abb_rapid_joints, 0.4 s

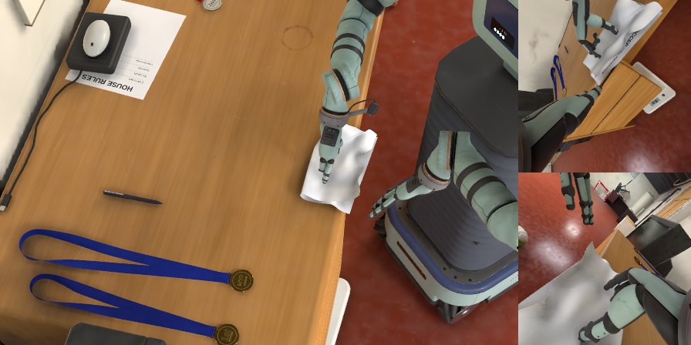R joints 24 33 -32 112 54 -79 32, 447 -118 766, -1 0 -100, 80 61 0, 47, tips 13 -2 105, 13 79 106, 5 37 63. L joints 80 44 -97 126 64 -93 98, 378 94 803, -2 37 -93, -81 54 23, 25, tips 47 -87 63, 23 -121 81, 4 -129 86. Torso joints 230. Camera 953 576 2253, -21 -45 -87, -85 52 -6
T_ROB_R: MoveAbsJ [24.1,33.3,-32.5,111.5,54.0,-79.1,32.4], vmax, fine, tool0;
T_ROB_R: g_MoveTo 47.2;
T_ROB_R: Set_thumb [13.2,-2.1,104.9];
T_ROB_R: Set_index [13.2,78.6,105.6];
T_ROB_R: Set_middle [5.2,36.7,62.9];
T_ROB_L: MoveAbsJ [80.3,43.8,-97.3,125.7,63.6,-92.8,98.3], vmax, fine, tool0;
T_ROB_L: g_MoveTo 25.2;
T_ROB_L: Set_thumb [47.2,-86.9,62.8];
T_ROB_L: Set_index [22.5,-120.7,80.9];
T_ROB_L: Set_middle [3.5,-128.7,86.3];
Set_torso [229.8];

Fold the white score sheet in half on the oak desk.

T_ROB_R: MoveAbsJ [25.1,36.6,-30.4,108.0,58.2,-75.5,27.4], vmax, fine, tool0;
T_ROB_R: g_MoveTo 41.8;
T_ROB_R: Set_thumb [12.3,2.2,104.8];
T_ROB_R: Set_index [13.2,75.8,105.8];
T_ROB_R: Set_middle [5.2,37.4,62.4];
T_ROB_L: g_MoveTo 25.0;
T_ROB_L: Set_thumb [47.0,-87.2,62.4];
T_ROB_L: Set_index [22.4,-121.1,81.3];
T_ROB_L: Set_middle [3.5,-129.2,86.0];
